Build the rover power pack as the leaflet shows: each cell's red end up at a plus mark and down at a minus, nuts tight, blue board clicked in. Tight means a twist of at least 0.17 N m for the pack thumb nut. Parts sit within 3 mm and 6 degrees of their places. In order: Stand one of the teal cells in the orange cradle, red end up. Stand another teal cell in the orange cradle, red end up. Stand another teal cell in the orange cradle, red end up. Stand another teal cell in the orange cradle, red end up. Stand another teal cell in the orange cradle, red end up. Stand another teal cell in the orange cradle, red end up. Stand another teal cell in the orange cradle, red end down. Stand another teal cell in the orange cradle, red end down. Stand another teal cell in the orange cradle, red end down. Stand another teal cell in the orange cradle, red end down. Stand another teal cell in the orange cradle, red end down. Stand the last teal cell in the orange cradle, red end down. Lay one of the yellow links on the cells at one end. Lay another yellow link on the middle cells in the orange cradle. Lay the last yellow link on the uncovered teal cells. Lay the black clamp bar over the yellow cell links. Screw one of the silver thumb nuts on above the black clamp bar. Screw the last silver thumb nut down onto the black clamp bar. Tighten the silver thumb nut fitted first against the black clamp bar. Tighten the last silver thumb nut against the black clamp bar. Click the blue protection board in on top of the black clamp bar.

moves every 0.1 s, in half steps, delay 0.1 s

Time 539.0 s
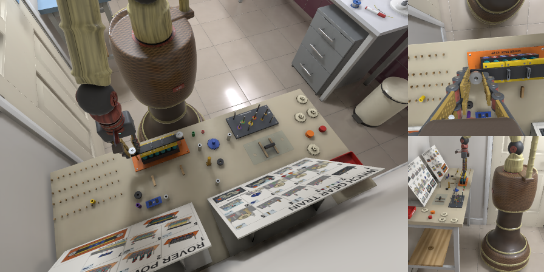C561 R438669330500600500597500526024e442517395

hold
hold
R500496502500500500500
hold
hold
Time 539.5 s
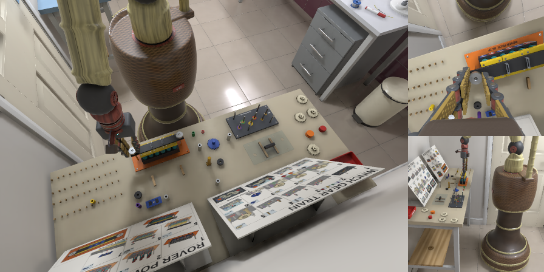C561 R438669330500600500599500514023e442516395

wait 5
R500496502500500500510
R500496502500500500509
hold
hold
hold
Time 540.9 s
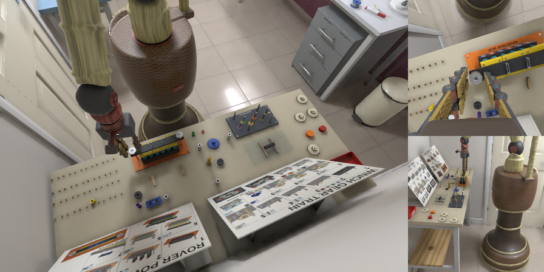C561 R438669330500600500599500515032e442517395

R499496506500394500500
R499496504500386500500
R500496502500384500500
R500496502500384500500
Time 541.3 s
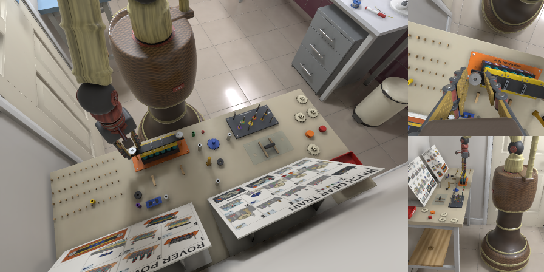C561 R438669330500600500563500578032e442516395

R500496502500384500500
R500498502500386500500
R500498502500384500500
R500496502500384500500
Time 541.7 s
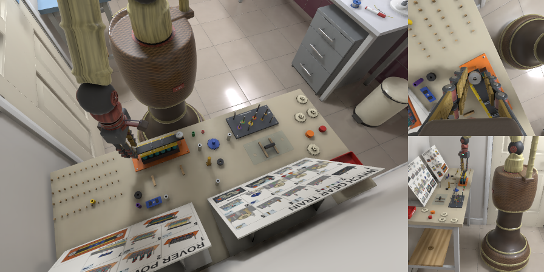C561 R437669330500600500495500600032e442516395

R501496504500384500500
R501496504500384500500
R501498504500384500500
R500496502500386500500
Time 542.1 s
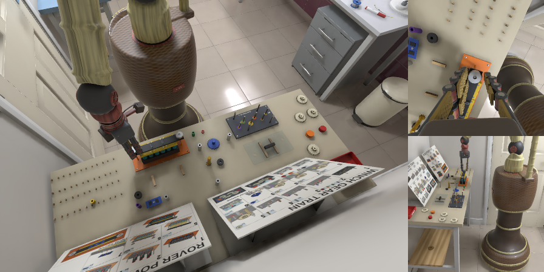C561 R438669330500600500423500563032e442516395

R500496502500386500500
R500496502500384500500
R500498502500384500500
R500496502500384502500
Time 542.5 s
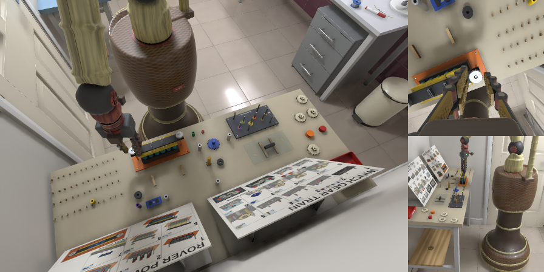C561 R438669330500600500403500475032e442517395

R500496502500384502500
R501496504500384500500
R501498504500384500500
R500496502500386500500
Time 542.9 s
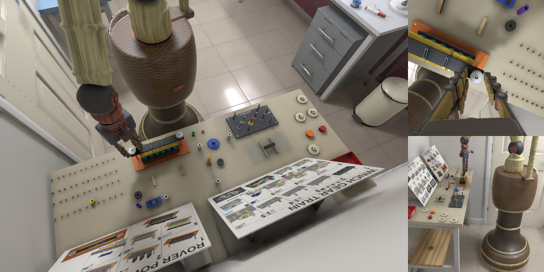C561 R437669330500600500444500417032e442517395

R500496502500386500500
R500496502500384500500
R501498504500384500500
R502496502500384500500
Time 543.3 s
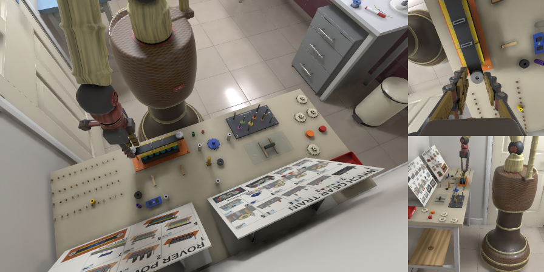C561 R437669330500600500534500406032e442517395

R502496502500384500500
R500496502500384500500
R499498504500414500500
R499496504500458500500
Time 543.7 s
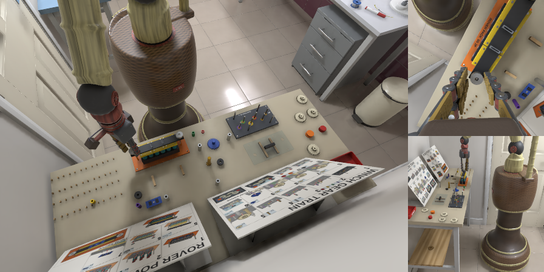C561 R438669330500600500588500452032e443517395

hold
R500496502500500500468
hold
hold
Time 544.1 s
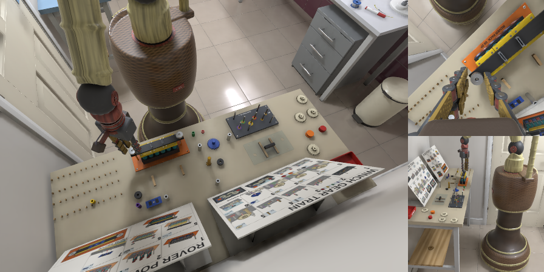C561 R437669330500600500595500469032e442517395

hold
hold
R497496504
hold
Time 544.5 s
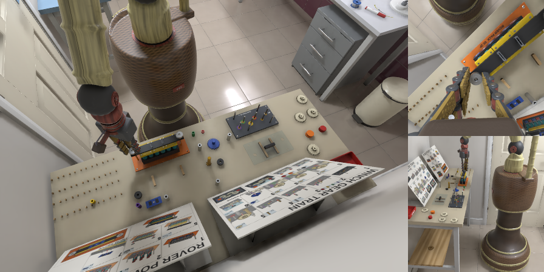C561 R438669330500600500595500469024e442517395

R497496504500526500500
R497496504500564500500
R497496504500592500500
R497496508500600502500
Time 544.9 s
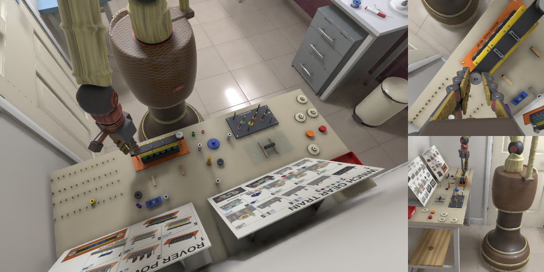C561 R438669330501600500583499444024e442517395

R499496508500602502500
R499496508502602502500
R499498508502602500500
R499498508502602500500
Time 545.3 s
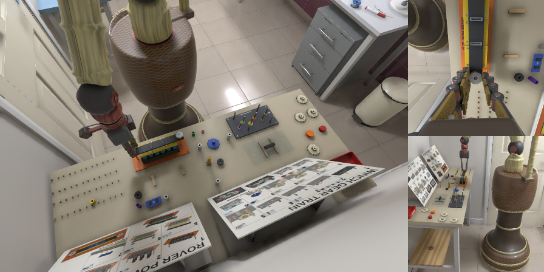C561 R438669330500600499535499406024e442516395

R499498508502602500500
R501498508502602500500
R499498508500602500500
R499498508500602500500
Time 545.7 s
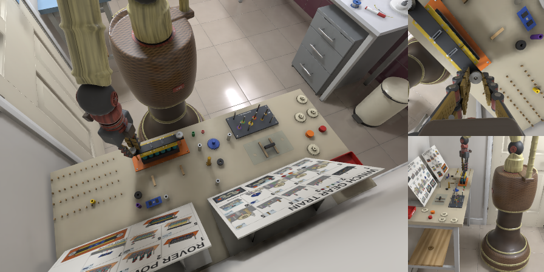C561 R438669329500600500465500406024e442516395

R501498506502578500500
R501498504502540500500
R501498508
hold
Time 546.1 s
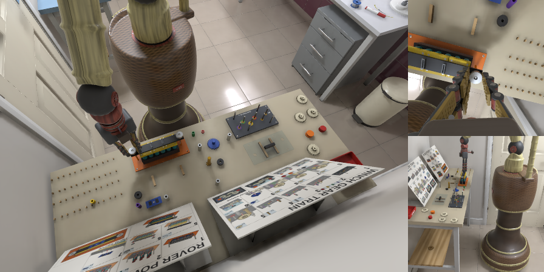C561 R438669330500600500423500436023e443517395

R501498508500502500500
R501498508500530500500
R501498508500574500500
R501498508502604500500
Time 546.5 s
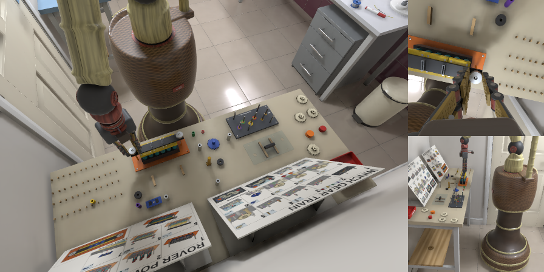C561 R437669330500600499415499448024e442516395

R501498506500614498500
R500498502500616500500
R499498504500616500500
R499498506500586500500
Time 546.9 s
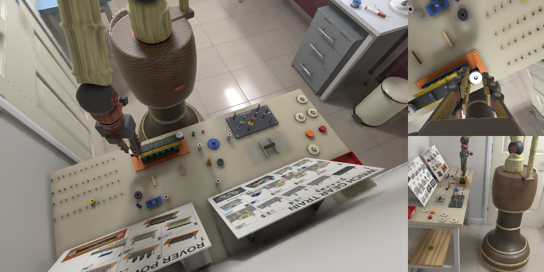C561 R438669330500600500401500515024e442517395

R499496504500544500500
R499496506
hold
hold
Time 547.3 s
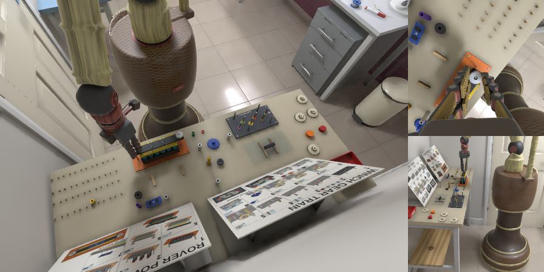C561 R438669330500600500415500552023e442516395

R499496506500528500500
R499496506500572500500
R499498506500602500500
R499498506500614500500
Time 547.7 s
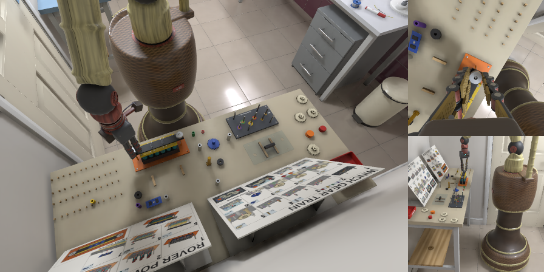C561 R438669330500600500436500577024e442516395

R497498506500616500500
R499498506502614500500
R499498506502586500500
R499498508500544500500
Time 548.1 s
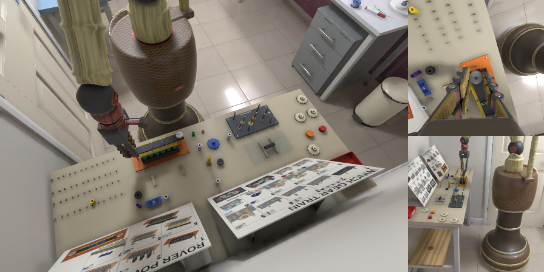C561 R438669330500600500501500600024e442517395

hold
hold
R499496506502508500500
R499496506502546500500
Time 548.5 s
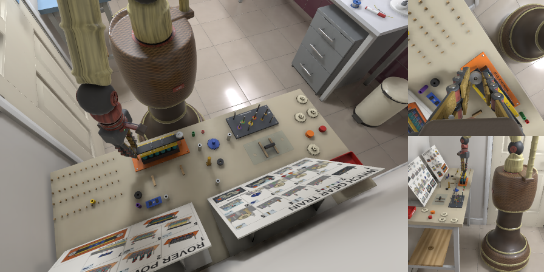C561 R438669330500600500521500598023e442517395

R499496506500586500500
R499498506500610500500
R499498508500616500500
R499498506500616500500
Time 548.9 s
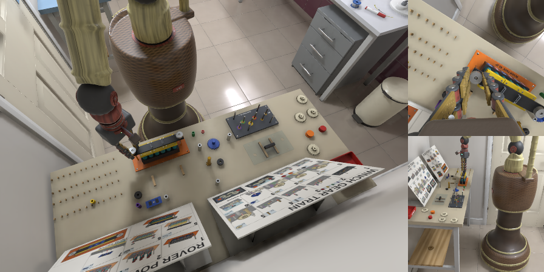C561 R438669330500600500565500576024e442516395

R499498506502608500500
R499498508502570500500
hold
hold
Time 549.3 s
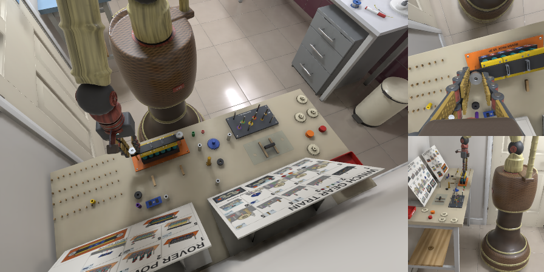C561 R438669330501600500599499516024e442517395

hold
R500496502500500500500
hold
hold
hold
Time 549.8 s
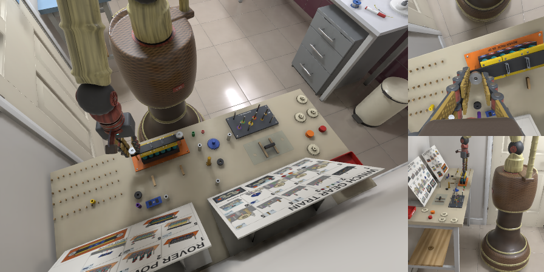C561 R438669330501600500599499514023e442517395

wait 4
R500496502500500500510
R500496502500500500509
hold
hold
hold
R501498504
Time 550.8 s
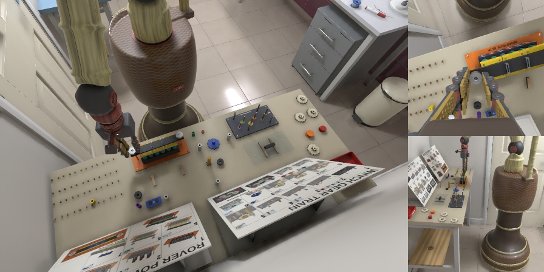C561 R438669330501600500599499514027e442517395

R501498504500490502500
R501498506500450502500
R499496506500410500500
R499496504500388500500
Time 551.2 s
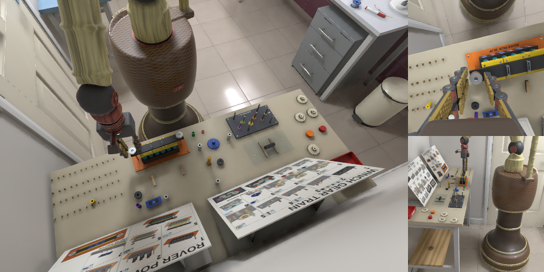C561 R438669330500600500596500528032e443517395

R500496502500384500500
R500496502500384500500
R499496504500396500500
R499496504500436500500
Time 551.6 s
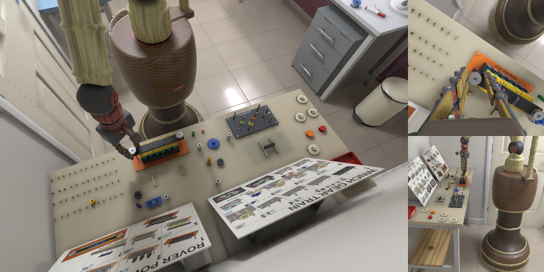C561 R438669330500600500545500589032e442517395

R501498504500476500500
hold
R500496502500500500468
R500496502
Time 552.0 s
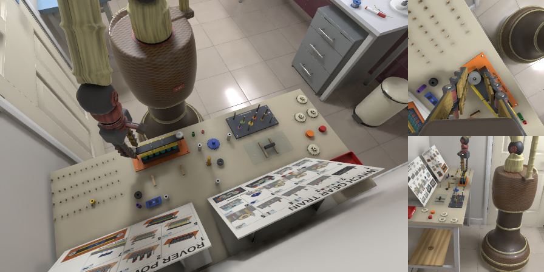C561 R438669330500600500518500598032e442517395

hold
hold
hold
hold
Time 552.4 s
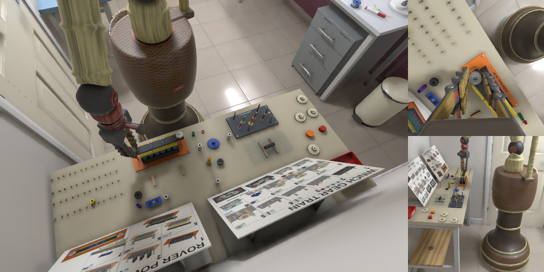C561 R437669330500600500518500598024e442517395

hold
hold
hold
hold
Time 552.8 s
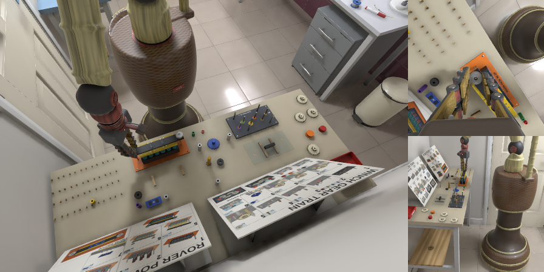C561 R437669330500600500518500598023e442517395

R501496506500514500500
R501496506500526500500
R499496506500534500500
R499496506502534500500
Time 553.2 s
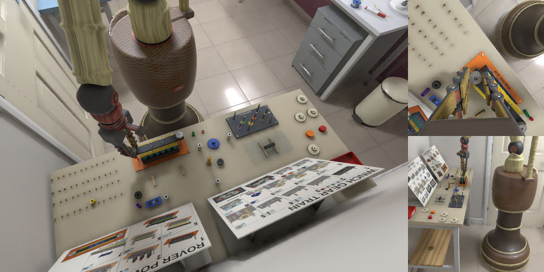C561 R438669330500600499529500596024e442516395

R499498506502526500500
R499498506500518500500
R499498508500514500500
R499498508502514500500
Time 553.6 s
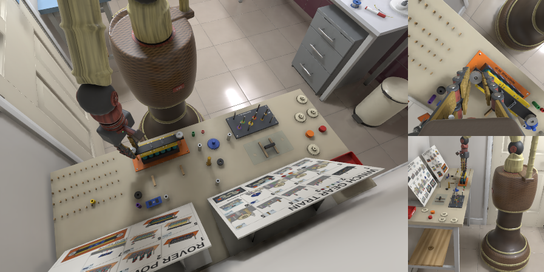C561 R438669330500600499545501589023e442516395

R499498508502514500500
R499498508502512500500
R499498508500512500500
R499498508500514500500
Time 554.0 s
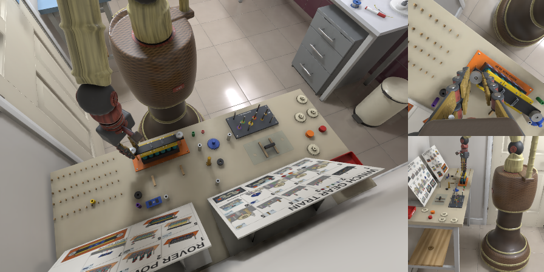C561 R438669330500600499551500586024e442516395

R499498508502514500500
R500496502500496500500
hold
hold
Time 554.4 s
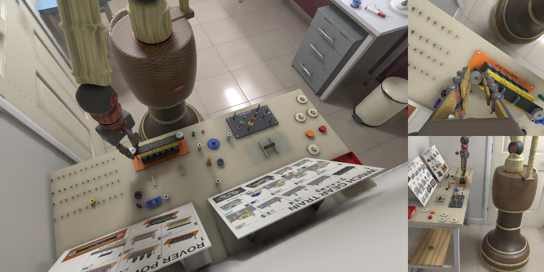C561 R438669330501600499553500585024e442516395

hold
hold
R500496502500500500512
hold
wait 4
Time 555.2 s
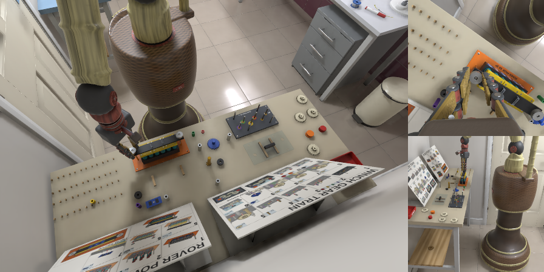C561 R438669330501600499552500585027e442517395

R501498504
hold
R502492502
R502474498
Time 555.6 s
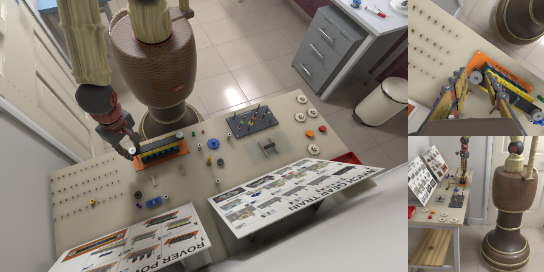C561 R438669330501600499552500585036e442517395

R508462487500494500500
R519464464500482502497
R532476440500466502500
R543490417500446500500
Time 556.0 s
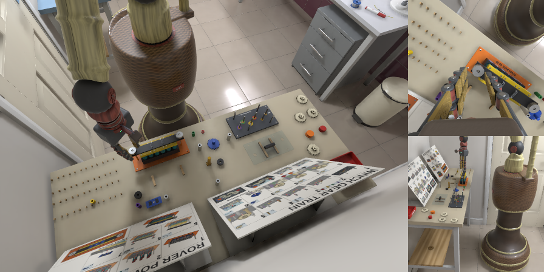C561 R440663324500600499545501589036e444516394

R547500405500432500500
R549502400500424500500
R547506405500426500500
R543520417498434500500
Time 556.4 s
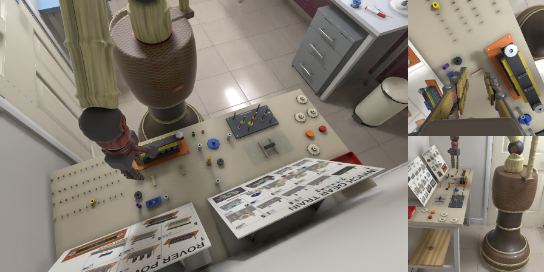C561 R449663307500600501504500600033e448522384

R535534432498446500500
R524544453498462500500
R514538472498478500500
R505522493
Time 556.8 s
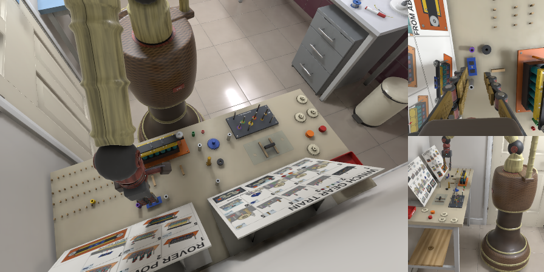C561 R456670291499600501465499594033e452533373

hold
hold
hold
R500530500
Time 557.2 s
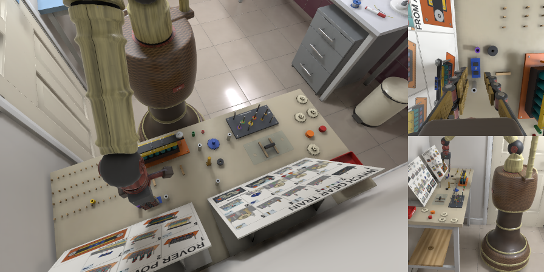C561 R457673290499600500462499592033e452536371

R500562500
R499578504
R500564502
R501536504
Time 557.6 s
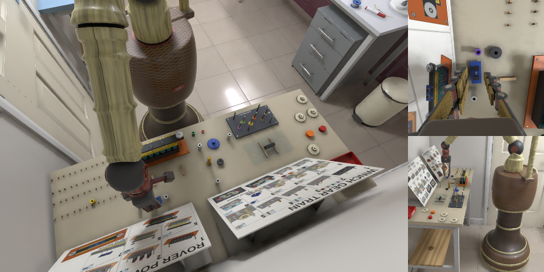C561 R457684290499600501462499592033e453542367

R501512504
hold
R499496504498500500468
hold
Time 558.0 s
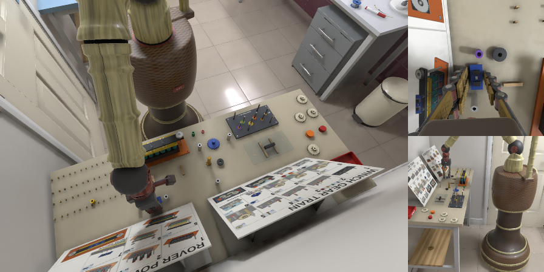C561 R457689290499600500462500592033e453545366

hold
hold
hold
hold
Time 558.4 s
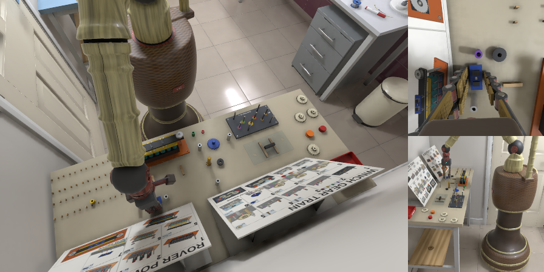C561 R457689290500600500462500592032e453545366

hold
hold
hold
hold
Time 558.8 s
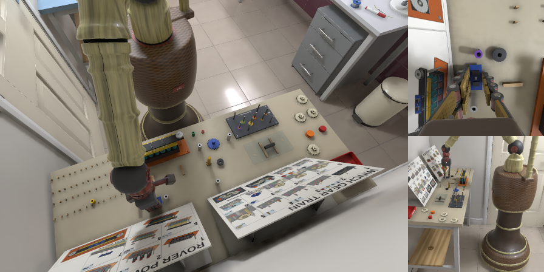C561 R457689290500600500462500592023e453545366

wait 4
R501494504
hold
hold
hold
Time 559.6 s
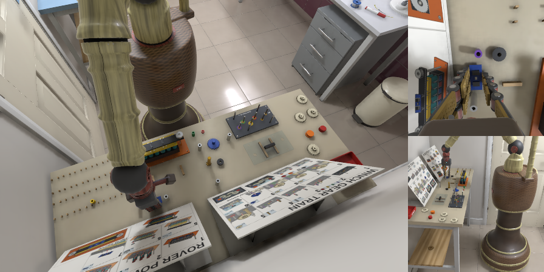C561 R457689290500600500462500592023e453545366

R500472502
R500442502
R500402502
R501384508
